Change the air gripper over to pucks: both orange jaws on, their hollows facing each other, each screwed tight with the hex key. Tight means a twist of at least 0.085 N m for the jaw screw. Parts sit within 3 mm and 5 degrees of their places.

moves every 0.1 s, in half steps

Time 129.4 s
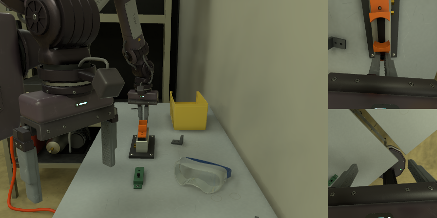C517 R471556336500600501439500421110e398464314 L482598506501600500402501518009e466467461

L498498500500576500500
L498498500500560500500
L498498500500528500500
hold
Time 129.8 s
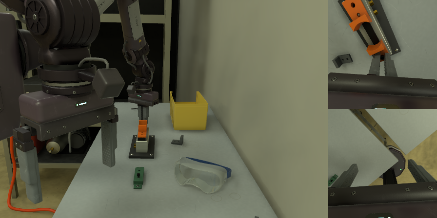C517 R472556336500600501439500421110e398464314 L482598506501600499414501551009e470469458

hold
L498498500500500500507
hold
hold
hold
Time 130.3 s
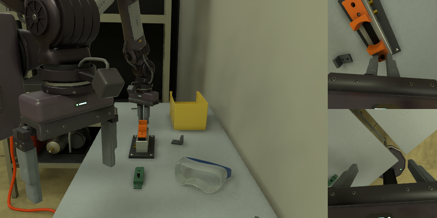C517 R472556336500600501439500421110e398464314 L482598506500600499414501551016e470469458

hold
hold
hold
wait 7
L496498500500486500500
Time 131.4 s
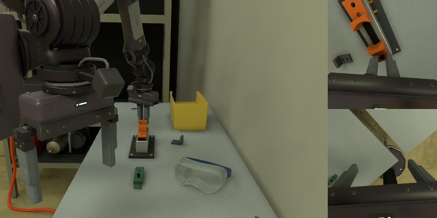C517 R472556336500600501439500421110e398464314 L482598506500600499413501549016e470469458

L496498498500462500500
L496498498500446500500
L498498500500440498500
L498498500500440498500
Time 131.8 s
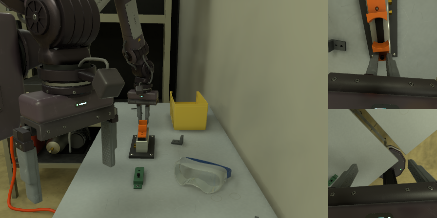C517 R471556336500600501439500421110e398464314 L482598506501600499401501510016e467467460

L498498500500440500500
L498498500500440500500
L500498500500440500500
L498498500500440500500
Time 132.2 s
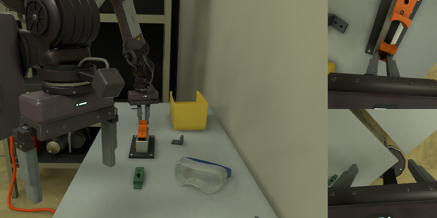C517 R472556336500600501439500421110e398464314 L482598506501600500407501464016e463466463

L498498500500440500500
L496498500500440500500
L498498500500440500500
L496498500500440500500
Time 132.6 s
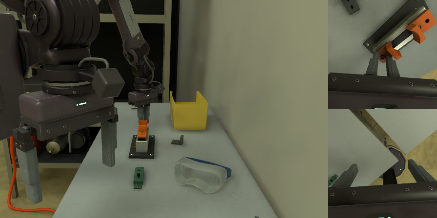C517 R471556336500600501439500421110e398464314 L482598506501600500433501426016e458465466

L498498500500442500500
L498498498500442500500
L498498498502440500500
L496500500502440500500
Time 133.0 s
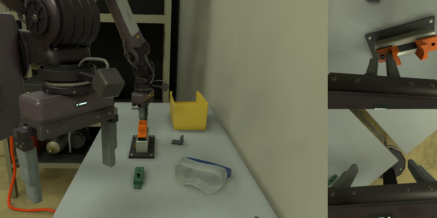C517 R472556336500600501439500421110e398464314 L483598506501600501467501405016e454465469

L496500500500440498500
L498498500500440498500
L498498500500440500500
L498498500500440500500
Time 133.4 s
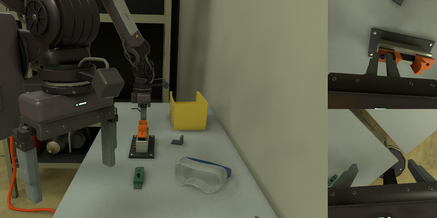C517 R471556336500600501439500421110e398464314 L483598507500600501519501402016e450465472

L498498498500442500500
L498498498500442500500
L498498500500440500500
L498498500500440500500
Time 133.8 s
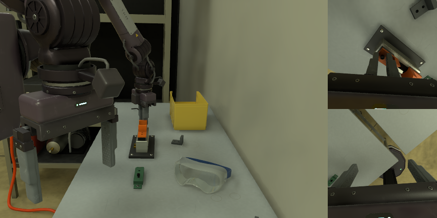C517 R472556336500600501439500421110e398464314 L483598507500600501561501421016e446466475

L498500498500440500500
L498500498500440500500
L498498500500454500500
L496498500500480500500
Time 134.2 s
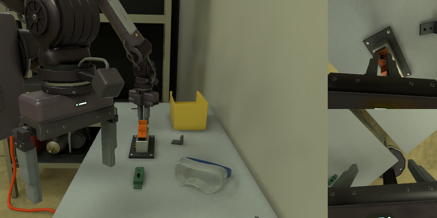C517 R471556336500600501439500421110e398464314 L483598507499600501586501449016e442467478

hold
hold
L498498500
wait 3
L498498500500500498497
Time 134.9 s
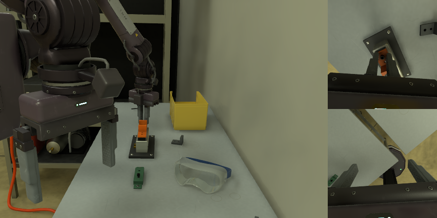C517 R472556336500600501439500421110e398464314 L483598507499600501586501449016e442467478

hold
hold
hold
L496500500500500500497
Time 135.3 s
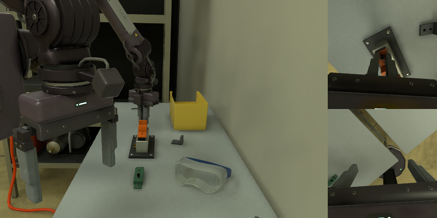C517 R471556336500600501439500421110e398464314 L483598507500600501586500449010e442467478

hold
L498498498502500500497
hold
L498498500500500500500
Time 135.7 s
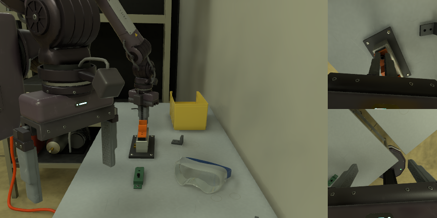C517 R472556336500600501439500421110e398464314 L483598507500600501586501449009e442467478

hold
hold
hold
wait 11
L498498500500518500500
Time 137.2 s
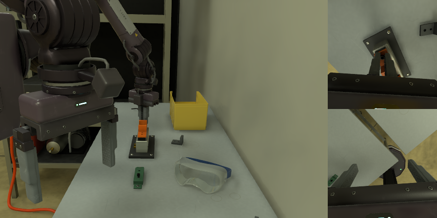C517 R471556336500600501439500421110e398464314 L483598507500600501586501449009e442467478

L498498498500548500500
L498498498500570500500
L498498498500578500500
L498498498500578500500
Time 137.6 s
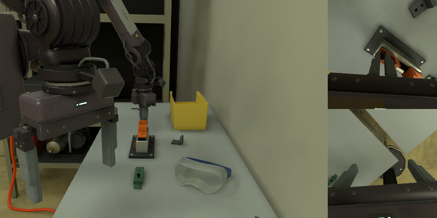C517 R472556336500600501439500421110e398464314 L483598507500600501547501412009e446466475

L498498498500578500500
L498498498500576500500
L498498498500576500500
L498498498500578500500
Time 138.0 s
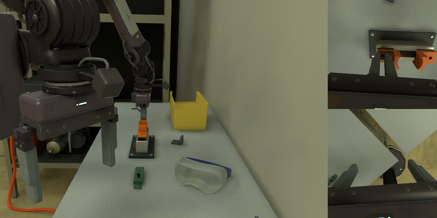C517 R471556336500600501439500421110e398464314 L483598506500600501489501401009e452465471

L498498498500578500500
L496498498500578500500
L496498500500576500500
L496498500500576500500
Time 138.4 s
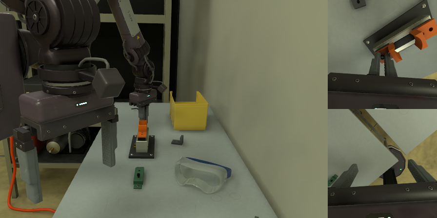C517 R472556336500600501439500421110e398464314 L482598506501600501435501424009e457465467

L498498498500578500500
L498498498500578500500
L498498500500578500500
L498498500500576500500
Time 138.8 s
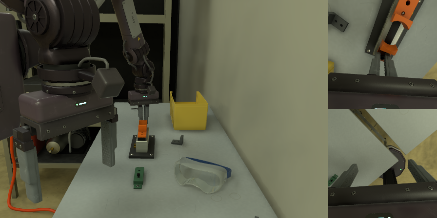C517 R471556336500600501439500421110e398464314 L482598506501600500403501474009e463466463

L498498500500576500500
L498498500500578500500
L498498500500578500500
L498498500500576500500
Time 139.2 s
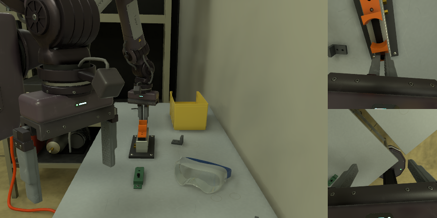C517 R471556336500600501439500421110e398464314 L482598506500600499406501533009e468468459

L498498500500558500500
L498498500500528500500
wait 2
L498498500500500500508
hold
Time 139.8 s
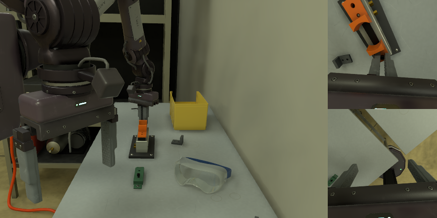C517 R471556336500600501439500421110e398464314 L482598506500600499414500551009e471469458

hold
hold
hold
hold
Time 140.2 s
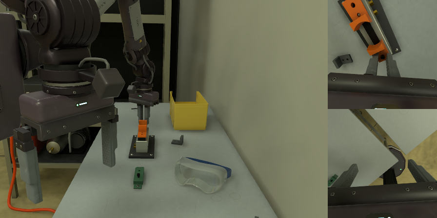C517 R472556336500600501439500421110e398464314 L482598506500600499414500551017e471469458

hold
hold
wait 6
L496498498500486500500
L496498498500462500500
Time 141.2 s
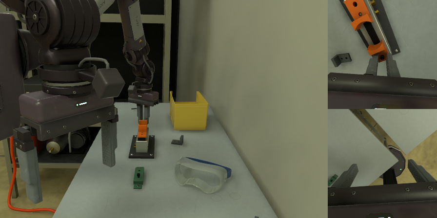C517 R472556336500600501439500421110e398464314 L482598506500600499410500543017e470469458

L498498500500446498500
L498498500500440500500
L496498500500440500500
L498498500500440500500
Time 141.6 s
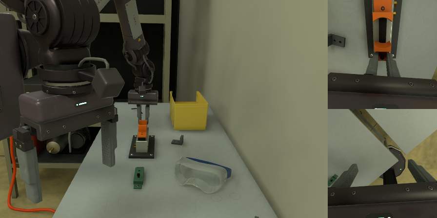C517 R471556336500600501439500421110e398464314 L482598506501600499400501499017e466467461

L498498500500440500500
L498498500500440500500
L496498500500440500500
L498498500500440500500
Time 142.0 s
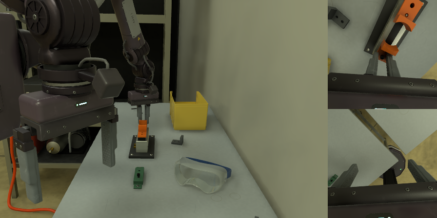C517 R472556336500600501439500421110e398464314 L482598506501600499411500454017e462466464

L498498500500440500500
L498498500500440498500
L498498498502440498500
L498498498500442500500
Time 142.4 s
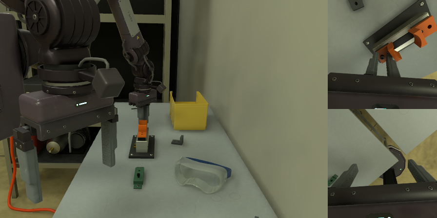C517 R471556336500600501439500421110e398464314 L482598506501600500441501419017e458465466

L498498500500442500500
L496500500500440500500
L498500500500440500500
L498498500500440500500
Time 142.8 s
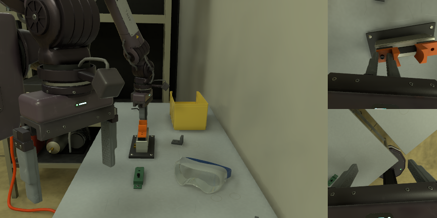C517 R471556336500600501439500421110e398464314 L483598506501600500484501401017e453465469

L498498500500440500500
L498498498500440500500
L498498498500440500500
L498498500500440500500
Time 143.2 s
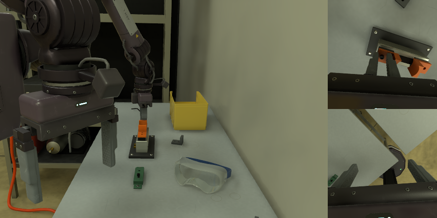C517 R472556336500600501439500421110e398464314 L483598506500600501530500405017e449465472

L496498502500442500500
L496498500500442500500
L498498500502440500500
L498498500502440500500
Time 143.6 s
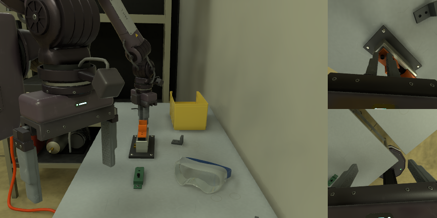C517 R471556336500600501439500421110e398464314 L483598507500600501565501424017e445466475

L498500498500440498500
L498498500500454498500
L498498500500480500500
hold
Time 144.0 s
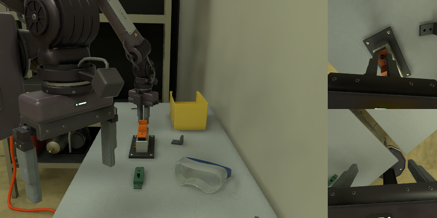C517 R471556336500600501439500421110e398464314 L483598507500600501586500449017e442467478

L498500498500500500500
hold
L496498500
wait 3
L498498500500500500497
hold
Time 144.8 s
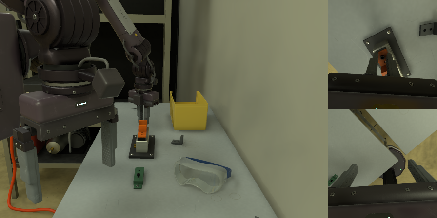C517 R472556336500600501439500421110e398464314 L483598507500600501586500449017e442467478

hold
hold
hold
L498498498500500500497
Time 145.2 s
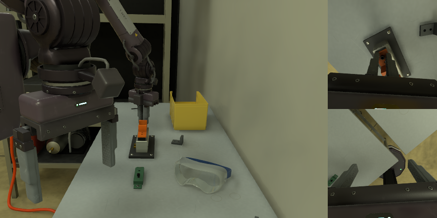C517 R472556336500600501439500421110e398464314 L483598507500600501586501449011e442467478

hold
L496500500500500500497
L496500500
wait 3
L498498500
hold
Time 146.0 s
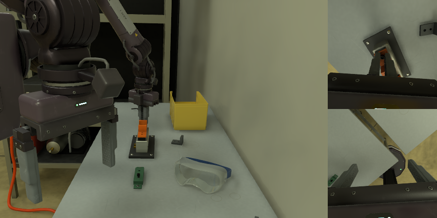C517 R472556336500600501439500421110e398464314 L483598507500600501586501449009e442467478

hold
hold
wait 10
L498498500500518498500
L498498500500550500500
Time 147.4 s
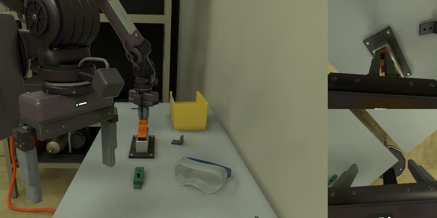C517 R471556336500600501439500421110e398464314 L483598507500600501583500444009e443467477

L498498500500570500500
L498498500500578500500
L498498498500578500500
L498498498500576500500
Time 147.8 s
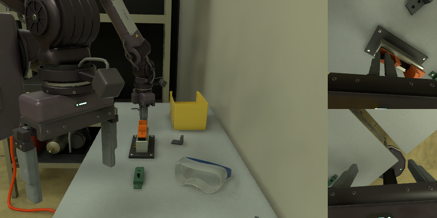C517 R472556336500600501439500421110e398464314 L483598507500600501540501408009e448466473

L498498498500576498500
L498498498500578498500
L498498498500578500500
L498498498500576500500
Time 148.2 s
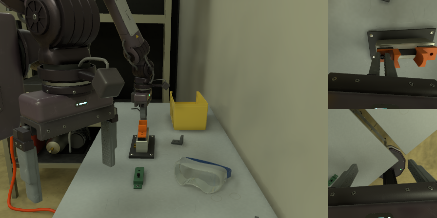C517 R471556336500600501439500421110e398464314 L483598506501600500481500402009e453465469

L498498498500576500500
L498498498500578500500
L498498500500578500500
L496498500500576500500
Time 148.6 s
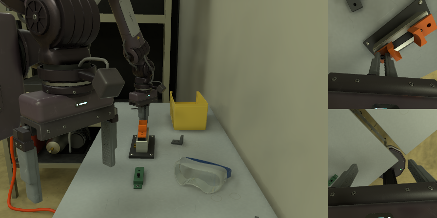C517 R472556336500600501439500421110e398464314 L482598506501600500429500429009e459465466

L496498500500576500500
L496498500500578500500
L496498500500578500500
L496498500500578500500
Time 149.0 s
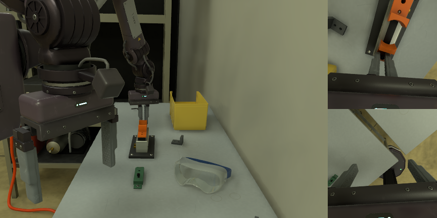C517 R472556336500600501439500421110e398464314 L482598506500600499402500481010e465467462

L498498500500578500500
L498498500500576500500
L498498500500576498500
L496498500500560498500
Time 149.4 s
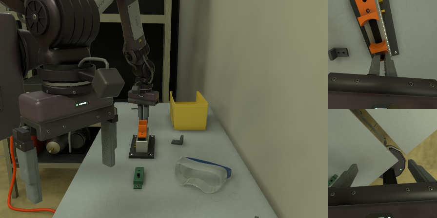C517 R471556336500600501439500421110e398464314 L482598506500600499408501540009e470469458

L498498500500528500500
hold
hold
L498498500500500500507
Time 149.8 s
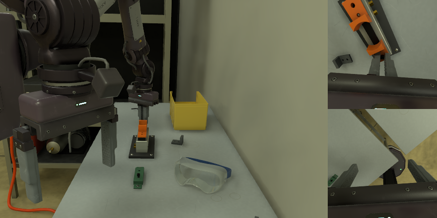C517 R471556336500600501439500421110e398464314 L482598506500600499414501551009e471469458

hold
hold
hold
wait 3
L496500498
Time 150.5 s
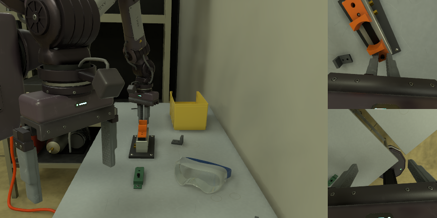C517 R471556336500600501439500421110e398464314 L482598506500600499414501551016e471469458

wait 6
L496498500500500500497
hold
hold
hold
hold
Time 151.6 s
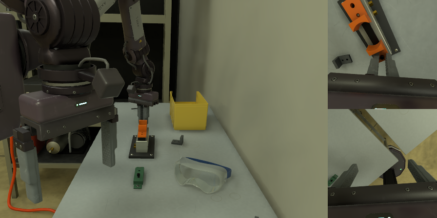C517 R472556336500600501439500421110e398464314 L482598506500600499414500551013e471469458

L498498500500500498497
hold
L498498498500500500497
hold
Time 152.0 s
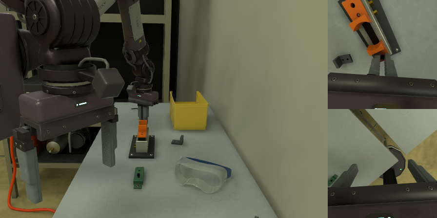C517 R472556336500600501439500421110e398464314 L482598506500600499414501551009e471469458

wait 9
L498498500
hold
hold
hold
hold
hold
hold
hold
L498498500500500500507
hold
hold
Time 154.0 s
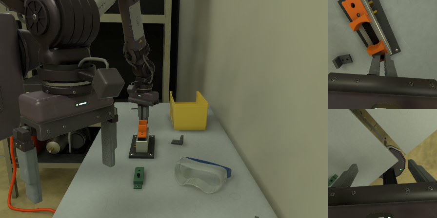C517 R471556336500600501439500421110e398464314 L482598506500600499414501551014e471469458

hold
hold
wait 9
L496498498500486500500
L496498498500462500500
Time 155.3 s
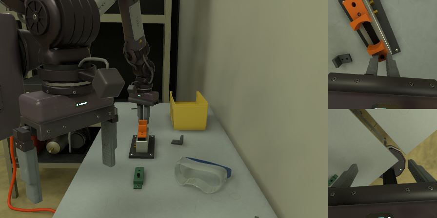C517 R472556336500600501439500421110e398464314 L482598506500600499412500547016e471469458

L498498500500446500500
L498498500500440500500
L496498500500440500500
L496498498500440500500
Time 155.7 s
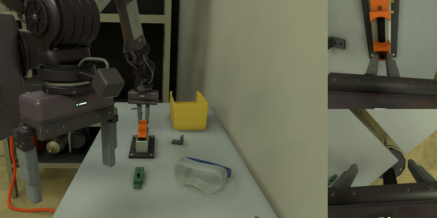C517 R471556336500600501439500421110e398464314 L482598506500600499400500505016e467467460

L498498498500440500500
L498498500500440500500
L498498500500440500500
L498498500500440500500
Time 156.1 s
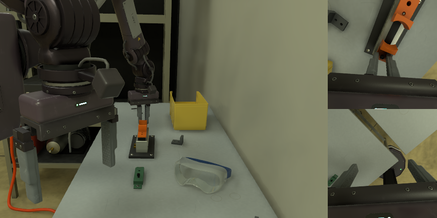C517 R472556336500600501439500421110e398464314 L482598506500600499406500465016e463466463

L498498500500440500500
L496498500500440500500
L496498500500442500500
L498498500500442500500
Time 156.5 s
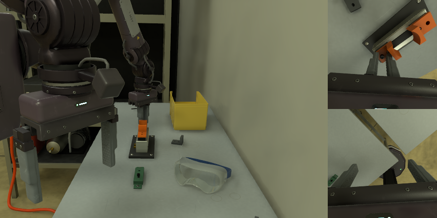C517 R472556336500600501439500421110e398464314 L482598506501600499432500426016e458465466

L500498498500440500500
L500500498500440500500
L498500500500440500500
L496498502500440500500
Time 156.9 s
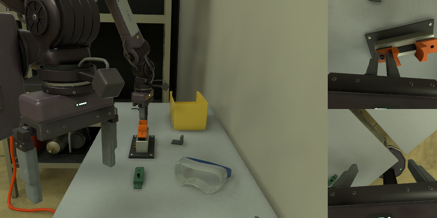C517 R472556336500600501439500421110e398464314 L483598506501600499472499404016e454465469

L496498500500440500500
L498498498500440500500
L498498498500442502500
L498498500500442502500
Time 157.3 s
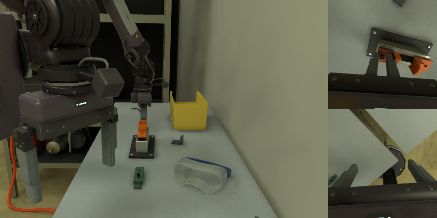C517 R471556336500600501439500421110e398464314 L483598506500600499524499403016e450465472

L498498500500440500500
L496500500500440500500
L496498500500440500500
L498498498500440500500
